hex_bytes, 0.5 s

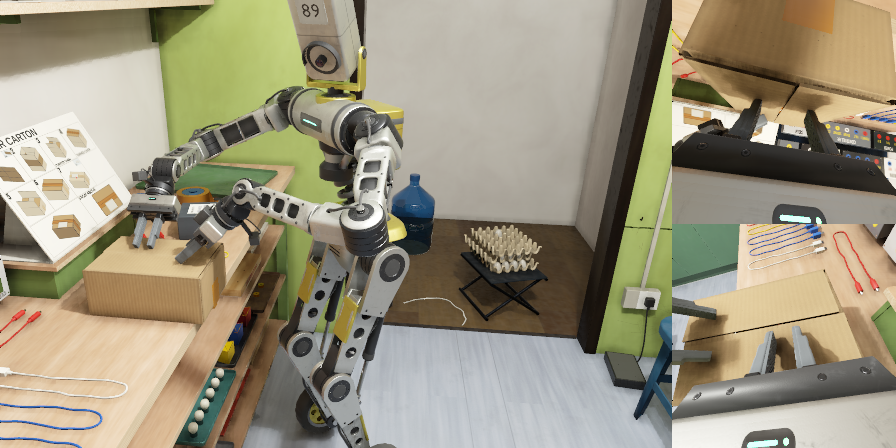R -442 545 1192, -8 61 -79, -99 -1 10, 24. L -330 543 1146, -73 68 8, -10 0 -99, 60. Base. Camera 675, 1 38 92, 100 -1 0

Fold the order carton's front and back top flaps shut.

82E7F27EB8028197FDC8E800800800800800800745800800800
